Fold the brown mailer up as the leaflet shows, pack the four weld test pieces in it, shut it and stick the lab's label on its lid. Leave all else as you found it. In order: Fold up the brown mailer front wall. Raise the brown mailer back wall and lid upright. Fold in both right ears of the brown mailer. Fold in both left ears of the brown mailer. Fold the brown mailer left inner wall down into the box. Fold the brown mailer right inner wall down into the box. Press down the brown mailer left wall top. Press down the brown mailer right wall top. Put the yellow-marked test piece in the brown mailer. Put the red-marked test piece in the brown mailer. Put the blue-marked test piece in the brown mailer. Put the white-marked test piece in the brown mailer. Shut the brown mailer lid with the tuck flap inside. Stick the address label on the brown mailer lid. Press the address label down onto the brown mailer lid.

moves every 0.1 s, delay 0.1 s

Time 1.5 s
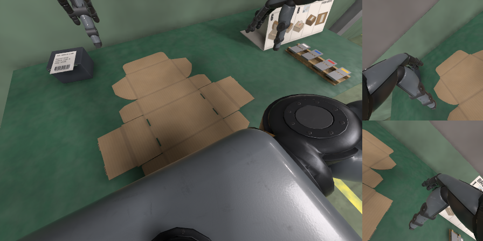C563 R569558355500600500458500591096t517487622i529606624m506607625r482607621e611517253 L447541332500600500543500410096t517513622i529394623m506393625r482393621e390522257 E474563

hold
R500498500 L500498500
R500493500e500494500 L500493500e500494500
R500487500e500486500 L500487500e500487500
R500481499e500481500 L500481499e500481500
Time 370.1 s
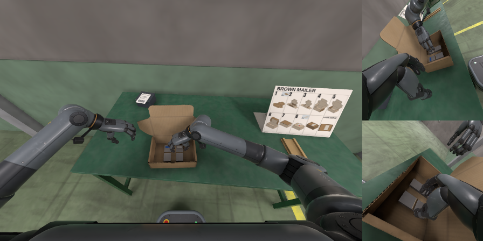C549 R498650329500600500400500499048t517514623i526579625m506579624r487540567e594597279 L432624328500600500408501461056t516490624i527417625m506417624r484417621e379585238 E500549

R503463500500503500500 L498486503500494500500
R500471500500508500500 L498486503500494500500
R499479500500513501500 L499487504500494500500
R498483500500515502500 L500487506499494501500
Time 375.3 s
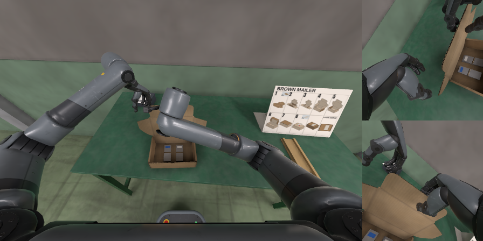C549 R491597350499597524499476597015t517531623i525562624m506564624r487540566e570598292 L452604361486595471450468420056t516490624i527417625m506417624r484417621e396576285 E500549

Rt500504500i500495500m500495500
Rt500505500i499494500m500495500
Rt500505500i499494500m500495500
Rt500504500i499494500m500495500
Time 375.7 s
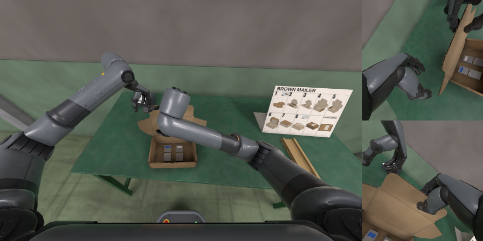C549 R491597350499597524499476597006t517535624i524557625m506558625r487540567e570598292 L452604361486595471450468420056t516490624i527417625m506417624r484417621e396576285 E500549

Rt500504500m500494500
Ri500498499m500495500
Rt501509496i499493497m500496497r500500499
Rt502519492i499489495m500493495r500500497
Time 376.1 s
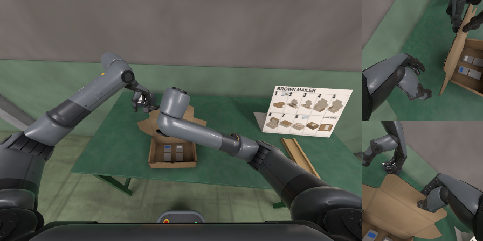C549 R491597350499597524499476597000t517537624i524554625m506554626r487540567e570598292 L452604361486595471450468420056t516490624i527417625m506417624r484417621e396576286 E500549

Rt503526488i499486494m500490493
Rt503524489r500500497
Ri499486494r500500497
Rt504523490
Rr500500497
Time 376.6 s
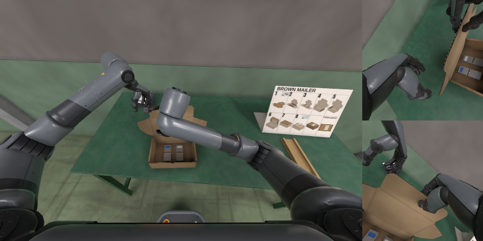C549 R491597350499597523498477597000t516539623i524553625m506553624r487540562e570598292 L452604361486595470450468420056t516490624i527417625m506417624r484417621e396576285 E500549

hold
Rr500500497
hold
hold
R500498499r500501498
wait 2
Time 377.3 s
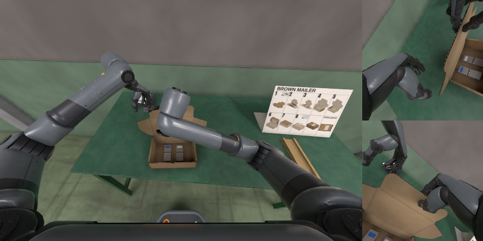C549 R491597350499597523499477597000t516539623i524553625m506553624r487541557e570598292 L452604361486595470450468420056t516490624i527417625m506417624r484417621e396576285 E500549

R500498497505500500500r500502499
R500498494509500500500
R501499493510500500500
R501499493510500500500e510500497
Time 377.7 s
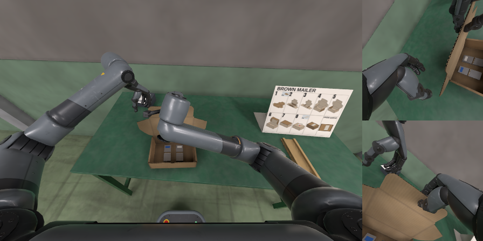C549 R492597348499594533498467594000t516539623i524553625m506553624r486543556e572599290 L452604361486595470450468420056t516490624i527417625m506417624r484417621e396576285 E500549

R500500492512500501500
R500501490515500501500
R500502490514500500500
R500502491512500500500
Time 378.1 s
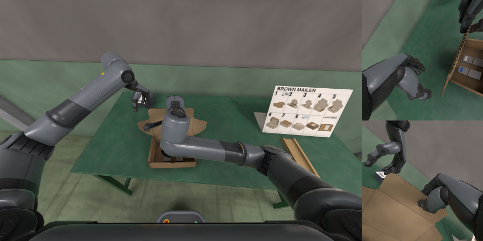C549 R491597345499586551499449586000t516539623i524553625m506553624r486543556e577600288 L452604361486595470450468420056t516490624i527417625m506417624r484417621e396576285 E500549

R500503492511500500500
R500504493510500500500
R501504494510500500500e508499497
R501505494511500500500
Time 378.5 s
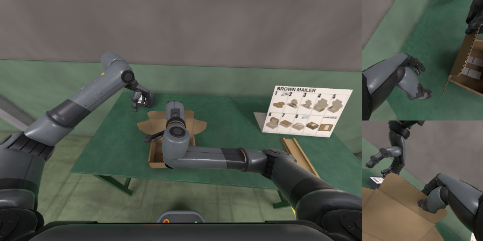C549 R492598343498577563499437577000t516539623i524553625m506554624r486543556e580601286 L452604361486595471450468420056t516490624i527417625m506417624r484417621e396576286 E500549

R501506495511500500500
R501508495510500500500
R501509496510500500500
R501509496509500500500
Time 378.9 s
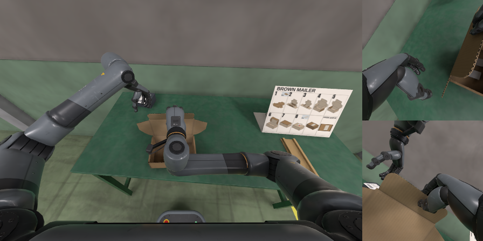C549 R492599340498566575500425566000t516540622i524553625m506554624r486543556e582601285 L452604361486595471450468420056t516490624i527417625m506417624r484417621e396576286 E500549

R501510497509500500500
R500510498508501500500
R500509500505501499500i499484493
hold
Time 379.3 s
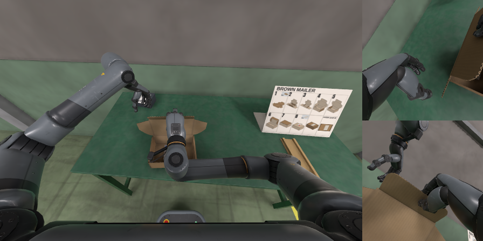C549 R491600339498557582500418557000t516540622i524554625m506554624r486543556e582602284 L452604361486595471450468420056t516490624i527417625m506417624r484417621e396576286 E500549

hold
hold
R501508502502500500500e502497501
R501510500505500499500
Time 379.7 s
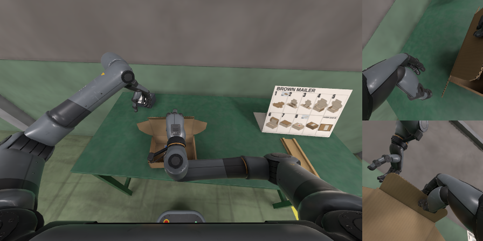C549 R492601338498555583500417555000t516541622i524554625m506555624r486543556e583602284 L452604361486595471450468420056t516490624i527417625m506417624r484417621e396576286 E500549

R501512499507500499500t505521491
R501513499507500499500
R501513499506501499500
R501513500505501500500
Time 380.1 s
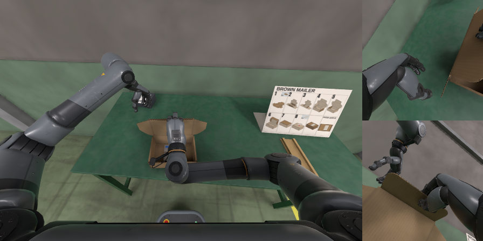C549 R492603337498545589500411545000t517541622i524554625m506554624r486543556e583602283 L452604361486595471450468420056t516490624i527417625m506417624r484417621e396576286 E500549

R501513501505500500500
R501513501506500500500
R500512501506501499500
R500511501506501499500
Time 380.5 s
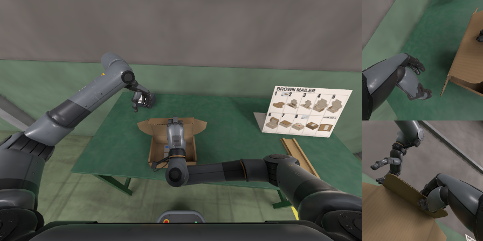C549 R492606336498535593500407535000t517540622i524554625m506554624r486543556e582603283 L452604361486595471450468420056t516490624i527417625m506417624r484417621e396576286 E500549

R500511501505500500500
R500511501505500500500
R500510501506500500500
R500510502507501500500
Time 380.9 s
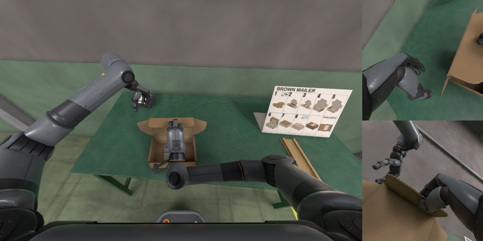C549 R492609335497526597500403526000t517540623i524554625m506554623r486543556e581604283 L452604361486595471450468420056t516490624i527417625m506417624r484417621e396576286 E500549

R500511503507501500500
R500511503506500500500
R500508503503500500500
hold
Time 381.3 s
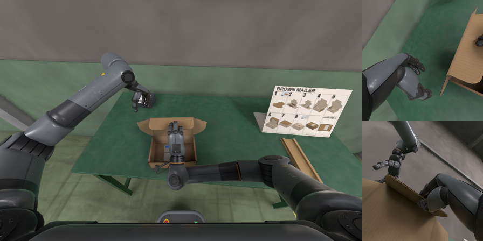C549 R492611336497516599500401516000t517539623i524553625m506554623r486543556e579605283 L452604361486595471450468420056t516490624i527417625m506417624r484417621e396576286 E500549

R500503502499501499500
hold
hold
Ri499483493m500491496 L500511501t500502500i500498500m500498500r500498500
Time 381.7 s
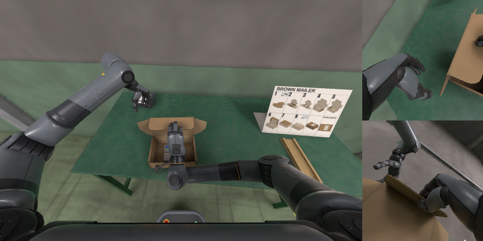C549 R492611336498515599500401515000t517539623i524553625m506554623r486543556e579605283 L452604361486595471450468420056t516490624i527417625m506417624r484417621e396576286 E500549

L500521501t500504500i500496500m500496500r500496500
L500527501
L500527501500499500500
L500526501
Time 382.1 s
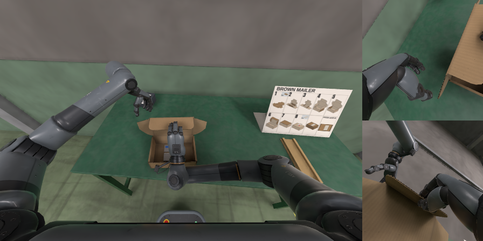C549 R492611336498515599500401515000t517539623i524553625m506553624r486543556e579605283 L452614361486595470451468419063t516493624i527414625m506413624r484413621e396580284 E500549

L500526502
L500525501
L499523500
L499514496
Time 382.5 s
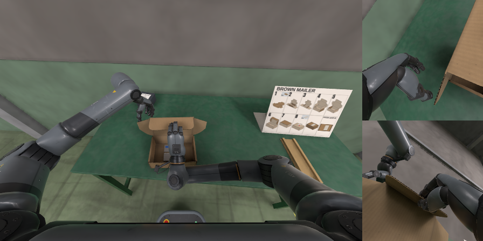C549 R492611336498516599500401516000t517539623i524553625m506553624r486543556e579605283 L452625361486594470451467419063t516493624i527414625m506413624r484413621e397584282 E500549

L499505493
L499500492
L499500493
L500500493
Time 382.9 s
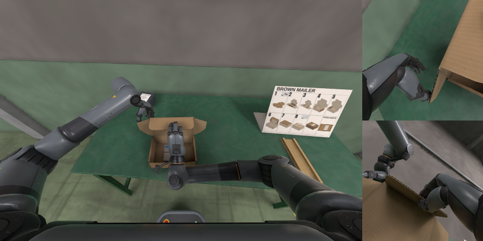C549 R492611336498515599500401515000t517539623i524553625m506553623r486543556e579605283 L451626358486595471451468419063t516493624i527414625m506413624r484413621e395585280 E500549

L500500492t501500500
L501499492
L501499492t501501500
L503500492t501502500
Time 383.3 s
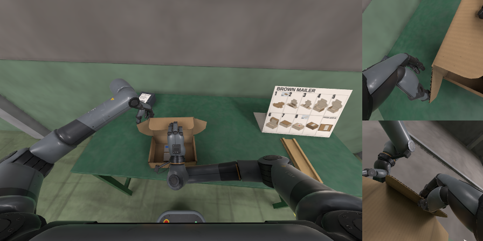C549 R492611336498515599500401515000t517539623i524553625m506553623r486543556e579605282 L452625354486595471451468419062t516492624i527414625m506413624r484413621e393585277 E500549

L504500492500500499500
L504499492501500499500
Rt504523490m500492497 L503499493t502502500
L503499493502500499500t502503500
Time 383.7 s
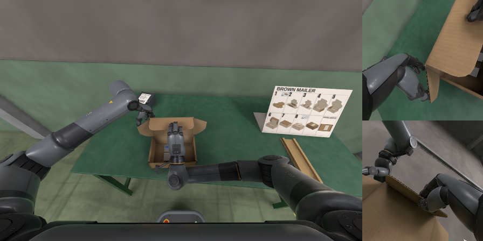C549 R492611335498515599500401515000t517539623i524553625m506553624r486543556e579605282 L453625351487595472450469419063t516492624i527414625m506413624r484413621e392585275 E500549

L504498493503500499500
L504498494503500498500
L504499494503499498500
L505498495503499498500
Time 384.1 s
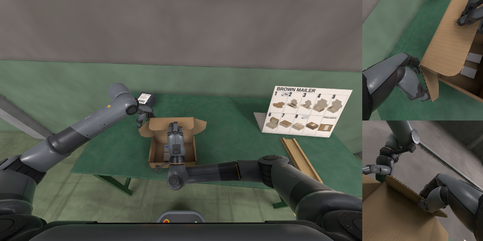C549 R492611335498515599500401515000t517539623i524553625m506553624r486543556e579605282 L455624348490597476450474417063t517493624i527414625m506413624r484413621e390586272 E500549

L506498495503500498500
L506498495504500498500
L506498495504500498500
L506499496504500498500
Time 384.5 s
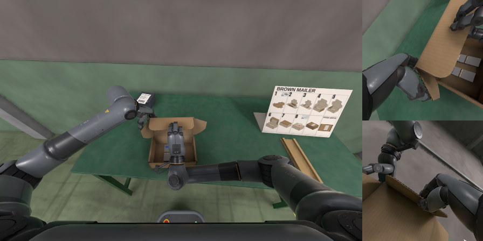C549 R492611335498515599500401515000t517539623i524553625m506553624r486543556e579605282 L458623346493598481449480416064t517494624i527414625m506413624r484413621e389587269 E500549

L507499497504499497500
L507499497504499497500
L507498497504500498500
L506499497504500498500
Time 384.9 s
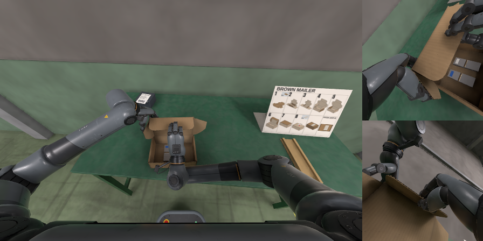C549 R492611336498515599500401515000t517539623i524553625m506553624r486543556e579605282 L461623345497599487449487415065t517495624i527414625m506413624r484413621e389589267 E500549

L506499498503500498500
L506499499503499499500t502500499
L506499499503499499500
L507499498502500498500t502499500
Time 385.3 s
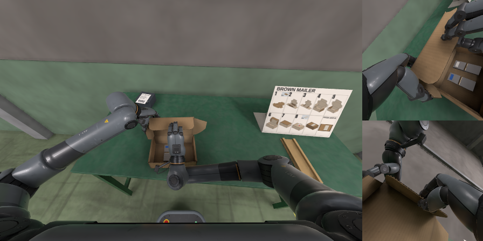C549 R492611336498515599500401515000t517539623i524553625m506553624r486543556e579605282 L463622344499600492449493414065t517495623i527414625m506413624r484413621e389590265 E500549

L507499498502500498500
Lt502498501
hold
hold
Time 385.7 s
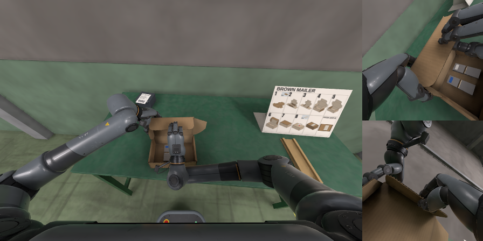C549 R492611336498515599500401515000t517539623i524553625m506553624r486543556e579605283 L465622344501600494449495414064t517494623i527414625m506413624r484413621e389591264 E500549

hold
R501500501t502515495i499490496m500496498e500498503
R501497500498500500500t500503499i500498499m500499499 Lt501498500
R501496500497500500500t500499500i500501500m500501500
R502495499497501500500t500499500i500502500m500502500
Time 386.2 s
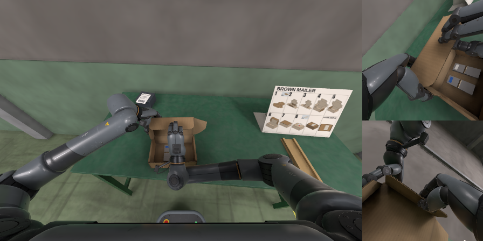C549 R492610335497517599500401517000t517538623i524554625m506554624r486543556e580604283 L465622344501600494449495414064t517494624i527414625m506413624r484413621e389591264 E500549

R503495493498501500500t500498500i500502500m500502500
R505495487498500500500t500498500i500502500m500502500
R506495484498500500500t500493500i501509500m500507500r500499503
R505495484t500488500i501515499m500512500r500498506 Lt500497500
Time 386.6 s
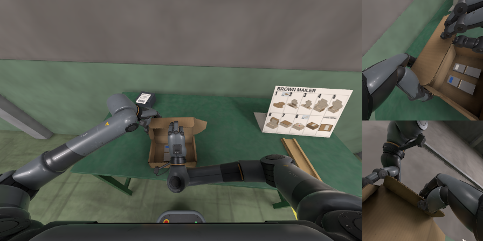C549 R493608331498520598500402520005t517536623i524557625m506557624r486543556e582604281 L465622344501600494449495414064t517494623i527414625m506413624r484413621e389591264 E500549

R505495485499500500500t500483500i502516499m500516500r500497507e506504491
R508495486498500500500t500481500i502517499m500518500r500498507e510506486
R516496490498499500500t500481500i502517500m500519500
R524497494497498500500t500486500i501514500m500515500r500500503
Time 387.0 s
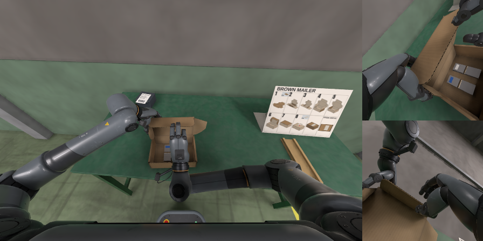C549 R496606325498523597500403523042t517517624i526576624m506575624r487540564e588605277 L465622344501600493449495414063t517493623i527414625m506413624r484413621e389590264 E500549

R529498497497498500500t500492500 Lt501498501
R530498498496498500500m500503500
R534498501495497500500
R539497504493496500500e540466488
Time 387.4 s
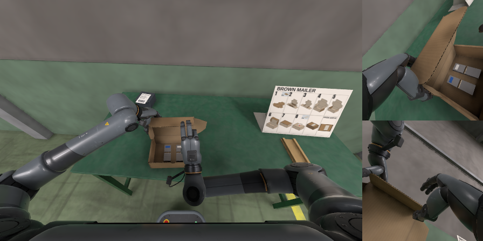C549 R508605323494528596499404528064t516506624i527587624m506587624r487540566e602597272 L465622344501600494449495414063t516493624i527414625m506413624r484413621e389590264 E500549

R542498506492496500500
R540498508492496499500 Lt502499500
R533497513490495498500
R525496518487494497500
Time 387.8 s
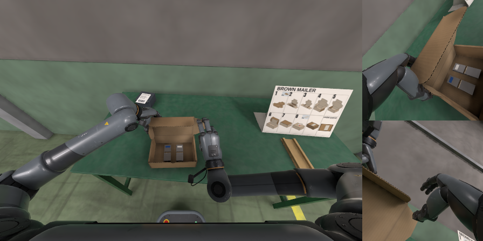C549 R525605326488540591495408540064t516506624i527587624m506587624r487540566e618578265 L465621344501600494449495414063t516493624i527414625m506413624r484413621e389590264 E500549

R521497520485494497500
R521498519485494497500e515452486
R522497518485495497500 Le500497501
R521496518485495497500 Lt501499499
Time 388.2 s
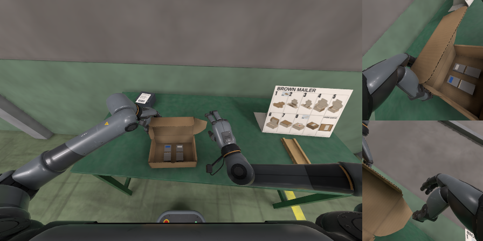C549 R534604334483560578487420558064t516506624i527587624m506587624r487540566e625556259 L465621344501600494449495414063t517493624i527414625m506413624r484413621e389590264 E500549

R513497517486495497500
R505500517487495496500 Lt501500499
R501501517487495495500 Lt501500500
R501502516487496495500
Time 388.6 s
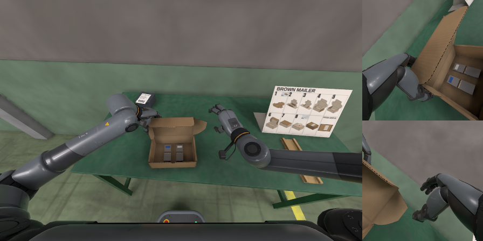C549 R539604341481576563478435572064t516506624i527587624m506587624r487540566e626547256 L465622344501600494449495414064t517494623i527414625m506413624r484413621e389590264 E500549

R501501515487496495500
R501500515487496495500 L501500500
R501500516488496495500
R501502516488495495500 Lt501498501
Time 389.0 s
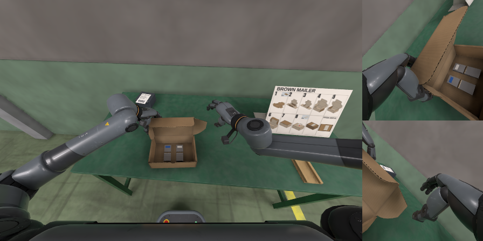C549 R539605347484588545468452582064t516506624i527587624m506587624r487540566e625544259 L465622344501600494449495414064t517494623i527414625m506413624r484413621e389590264 E500549

R501502516487495495500
R501502517487496495500
R500503516487496495500
R499504516487496494500
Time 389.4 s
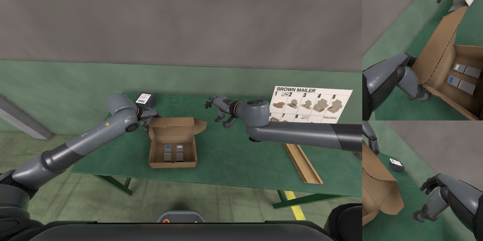C549 R539607354488596527459471587064t516506624i527587624m506587624r487540566e621539267 L465622344501600494449495414064t517494624i527414625m506413624r484413621e389590264 E500549

R495506513487496494500
R492509508486497493500 Lt502498500
R491512506486497493500e478484529
R490512506486497493500
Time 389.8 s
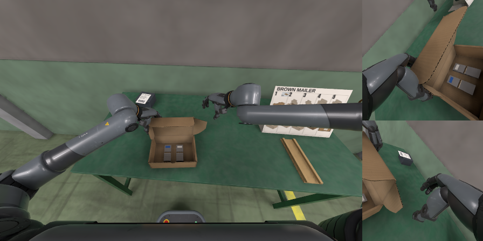C549 R537610358496600506452493588064t516506624i527587624m506587624r487540566e613533279 L465622344501600494449495414064t517493624i527414625m506413624r484413621e389590264 E500549

R490512507486497493500
R490513507486497492500
R490513508486497492500
R489513507487497494500
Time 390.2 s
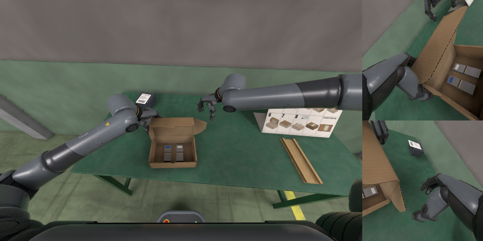C549 R533616360507599485449517584064t516506624i527587624m506587624r487540566e602530291 L465622344501600494449495414063t517493624i527414625m506413624r484413621e389590264 E500549

R491513503491498496500 Lt501499500
R493514500496499497500
R495515499498500498500
R495516498498500499500
